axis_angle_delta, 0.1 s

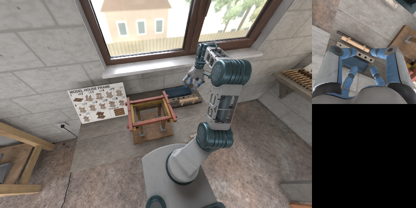R 528 -272 292, -1 0 -100, 29 96 0, 61, tips 0 -40 158, 40 0 157, 0 40 157, -40 0 158. Base. Head -14 52. Camera 13 144 829, 60 -15 -78, -25 -97 0

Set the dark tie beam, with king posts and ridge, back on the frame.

position: 1.0 -1.4 -3.5; rotation: -0.01 -0.05 -1.00 10.0; gripper: 6.1; thumb: 0.0 -0.1 0.0; index: 0.0 0.0 0.0; middle: 0.0 0.0 0.0; ring: 0.0 0.0 0.0
base: 0.0 0.0 0.0
head: -0.1 0.0
